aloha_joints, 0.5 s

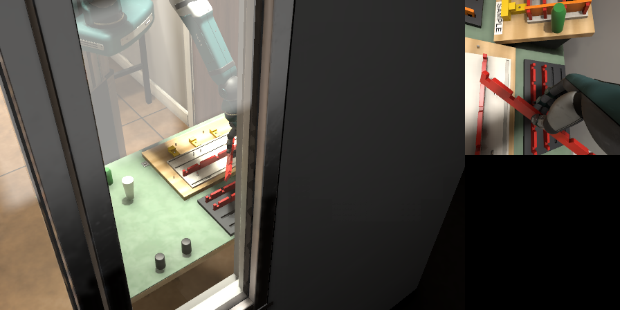R joints 15 62 86 20 -34, 594 -154 115, -39 -24 -89, 87 22 -44, 4, tips 16 36 123, 24 55 125, 7 55 125. Torso joints 838. Base. Camera 1104 -1374 1257, -29 69 -66, 92 39 1
[0.270, 1.078, 1.494, 0.347, -0.596, 0.04, 0.016, 0.036, 0.123, 0.024, 0.055, 0.125, 0.007, 0.055, 0.125, 0.838, 0.000, 0.000, 0.000]

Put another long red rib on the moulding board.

[0.212, 1.063, 1.539, 0.523, -1.234, 0.00, 0.016, 0.045, 0.121, 0.023, 0.051, 0.123, 0.006, 0.049, 0.122, 0.838, 0.000, 0.000, 0.000]
